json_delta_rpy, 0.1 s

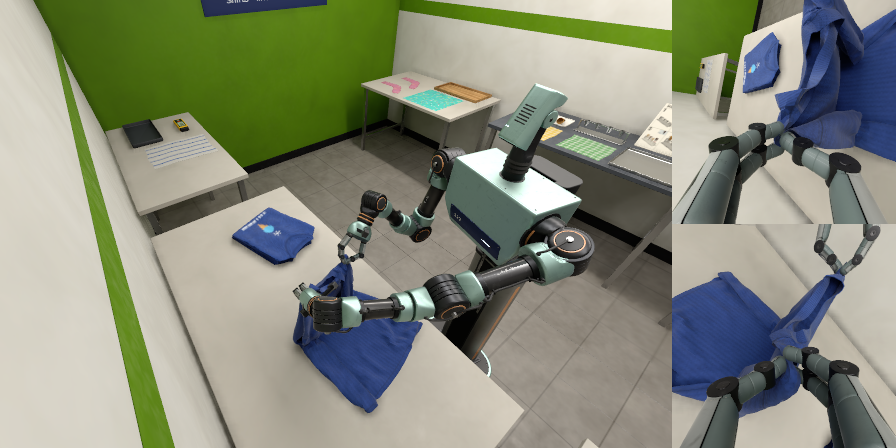R 508 -151 1067, 62 40 -68, 78 -41 47, 0, tips 0 -5 142, 12 7 144, -12 8 144. L 698 -40 1095, 6 -75 -66, -38 60 -71, 0, tips 0 4 141, 12 -8 145, -12 -6 144. Base. Camera 811 516 1895, -27 -69 -67, -93 37 0

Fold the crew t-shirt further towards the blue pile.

{"right": {"position": {"x": -1.0, "y": -0.1, "z": -9.9}}, "left": {"position": {"x": -0.2, "y": 0.5, "z": -10.1}}}
